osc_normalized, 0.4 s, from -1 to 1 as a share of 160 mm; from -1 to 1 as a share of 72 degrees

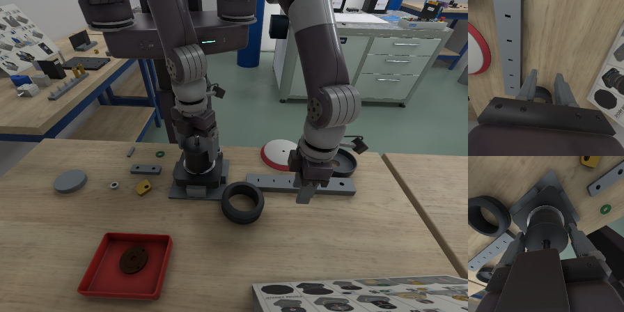R 410 -27 118, -1 0 -100, -73 -69 1, 88. L 600 181 96, 0 0 -100, 94 -35 0, 36. Base. Camera 851 -71 499, -69 23 -68, 30 95 2

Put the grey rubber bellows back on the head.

[-0.005, -0.040, 0.378, 0.001, -0.002, 0.007, -0.74, -0.057, -0.115, 0.052, -0.005, 0.005, 0.001, 0.15, 0.000, 0.000, 0.000]
